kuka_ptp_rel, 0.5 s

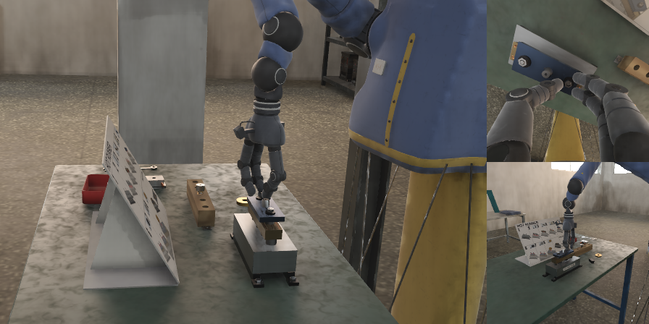R joints 124 -4 -125 107 -45 22 -82, 618 189 156, 0 1 -100, 21 -98 -1, 16, tips 0 -20 177, 15 18 178, -15 18 178. Torso joints 725. Base. Camera 1184 1356 604, -39 -88 -29, -92 39 5

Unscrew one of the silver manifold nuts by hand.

PTP_REL {A1 -5.20, A2 2.95, A3 5.90, A4 -0.84, A5 -8.86, A6 -2.64, A7 50.91}
GRIP(16.5)
